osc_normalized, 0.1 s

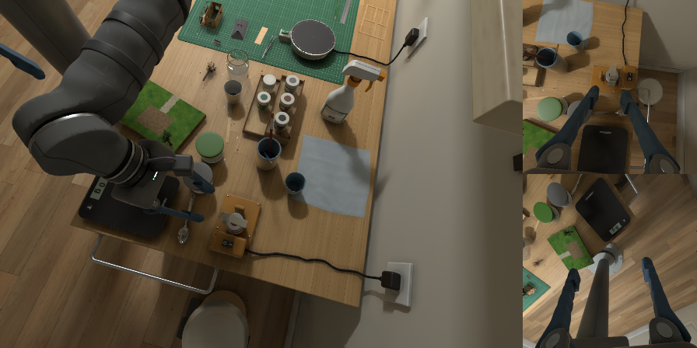R 400 -115 1080, 0 0 -100, 8 -100 0, 124. L 702 39 941, 40 29 -87, 56 -83 -2, 44. Camera 834 40 1435, -20 26 -95, 63 77 8

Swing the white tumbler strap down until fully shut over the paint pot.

[0.000, 0.000, 0.000, 0.000, 0.000, 0.000, -1.00, 0.004, -0.001, -0.007, 0.000, 0.000, 0.000, 0.29]
